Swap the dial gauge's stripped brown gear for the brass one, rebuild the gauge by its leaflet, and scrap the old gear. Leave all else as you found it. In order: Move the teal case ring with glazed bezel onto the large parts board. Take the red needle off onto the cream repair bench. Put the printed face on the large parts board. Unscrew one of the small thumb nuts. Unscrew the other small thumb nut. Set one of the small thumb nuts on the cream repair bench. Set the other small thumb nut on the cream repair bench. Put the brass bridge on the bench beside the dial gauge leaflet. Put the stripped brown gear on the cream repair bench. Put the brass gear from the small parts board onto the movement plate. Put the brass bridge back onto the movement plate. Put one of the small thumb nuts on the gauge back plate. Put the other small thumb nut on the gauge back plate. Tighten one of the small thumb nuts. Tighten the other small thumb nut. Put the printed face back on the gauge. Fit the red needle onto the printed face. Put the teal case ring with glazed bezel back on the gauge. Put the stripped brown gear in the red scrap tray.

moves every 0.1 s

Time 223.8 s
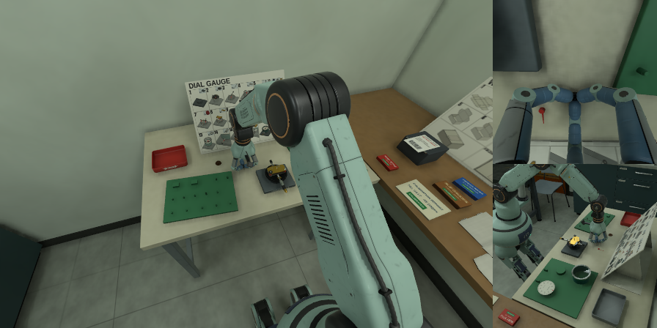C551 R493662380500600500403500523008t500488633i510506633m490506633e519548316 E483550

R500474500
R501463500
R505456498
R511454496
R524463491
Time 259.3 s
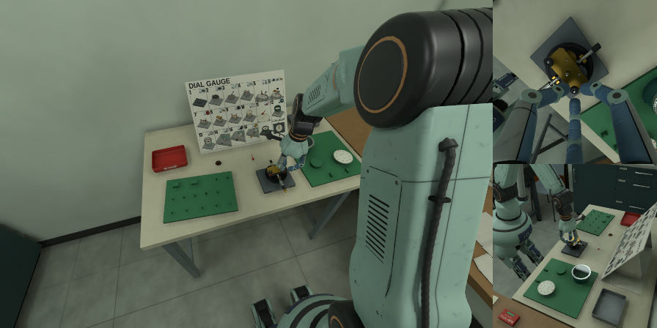C551 R533643364491600500572506569018t500483647i515509647m486508646e540525297 E483550

R500500500505441500500
R500500500505441500500
R500500500505442500500
R500500500505442500500
R500500500505440500500
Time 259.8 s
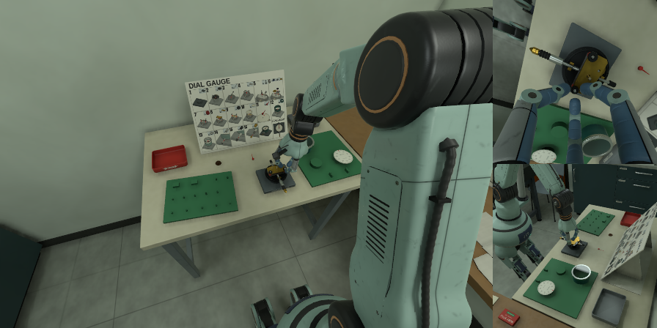C551 R533642364491600500471497596018t500483647i515509647m486508646e540525297 E483550

R500500500505440500500
R500501500505442500500
R500502500506442499500
R500503500506441499500
R500503500505441500500
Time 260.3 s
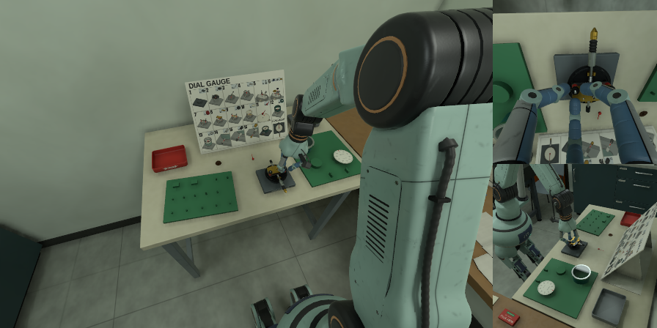C551 R533643364491600501401491515018t500483647i515509647m486508646e540525297 E483550

R500502500505441500500
R500502500505441500500t500506499i496497500m504498500
R500501500505440500500
R500500500505445500500t500505500i495497500m504497500
R500500500503467500500i495498500m504497500
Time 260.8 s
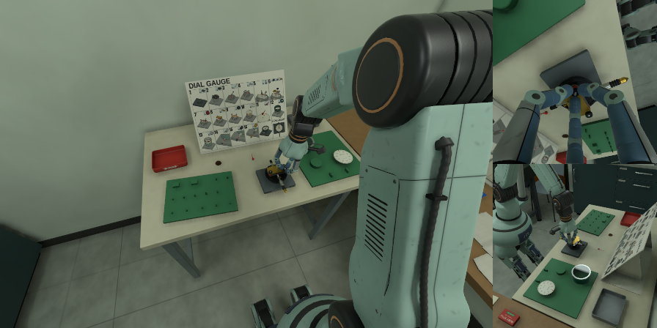C551 R533644364491600500442495419009t500488647i512506647m489507647e540525298 E483550

R500500499501488500500t500499500i495498500m501500500
Rt500503498i497498498m503499498
R500501500t500507497i494496496m507497496
R500501500500505500500t500505498i497498497m505498497
R500501500498524500500
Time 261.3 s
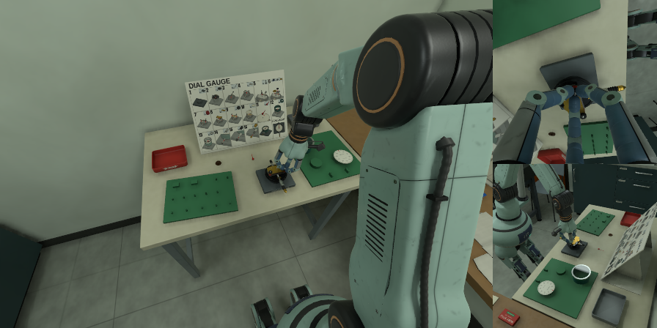C551 R533644364491600500449496414005t500490646i509505646m490505646e540525298 E483550

R500501500496544500500i497498498m504498498
R500501500495555500500t500504498
R500501500495557500500i496498498m504496498
R500501500495556500500
R500501500495556500500
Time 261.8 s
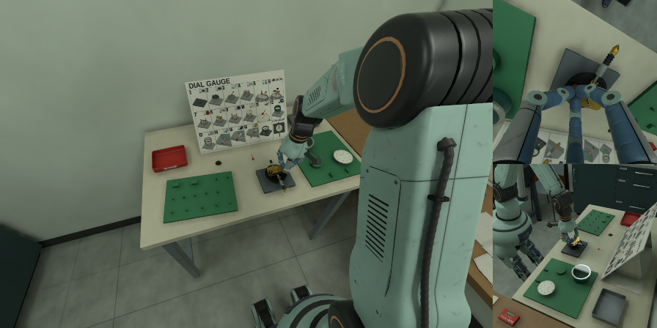C551 R533644364491600501401491491002t500492645i508504645m492506645e540525298 E483550

R500502501495558500500i496499498
R500501501495557500500
R500501500495556501500i495500498
R500501500495556501500i495499498m503497498
R500501501494556500500
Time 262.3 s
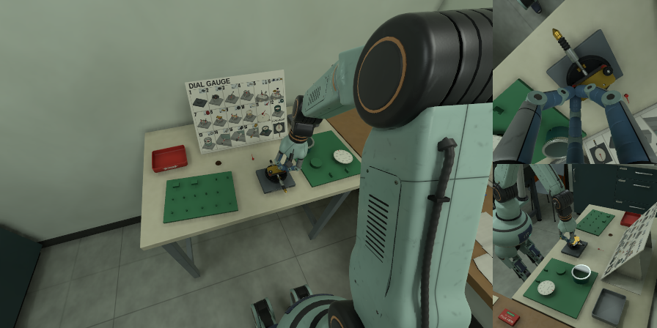C551 R533644364491600501444494583002t500492645i509504645m493505645e540525298 E483550

R500502501494557500500
R501502500495557500500
R501502500495558500500
R500502500495557500500
R500502500495556500500
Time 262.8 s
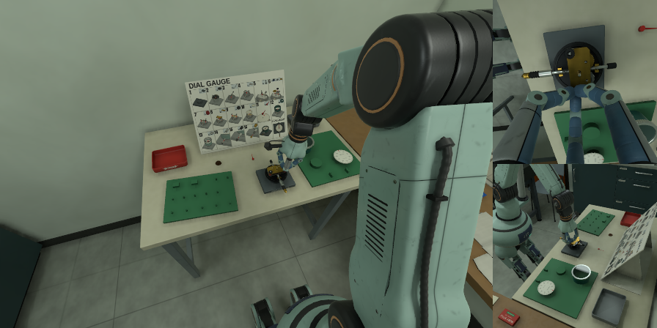C551 R533644365491600500544504589001t500493645i508502645m493506645e540525298 E483550

R500502500495557500500
R500502500495557500500
R500502500495557500500
R500502500495557500500
R500502500495558500500
